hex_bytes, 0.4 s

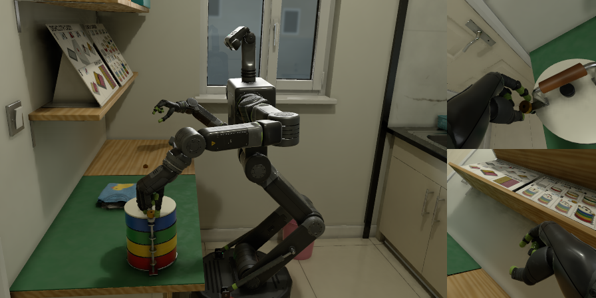R -327 461 1929, -61 57 -54, -43 -82 -38, 26, tips 15 18 124, 15 75 125, 7 43 74, -10 40 66, -22 39 59. L -184 495 949, 0 100 0, 93 0 37, 2, tips 1 -35 125, 29 -60 126, 7 -44 71, -10 -40 63, -22 -40 57. Base. Camera 700, 1 31 95, 100 -3 0

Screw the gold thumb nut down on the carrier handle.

800800800800800800BA2800800800800800800800800800800800800800800800800800800800800800D5C8B0878801758791802800800800800800800800800800800800800
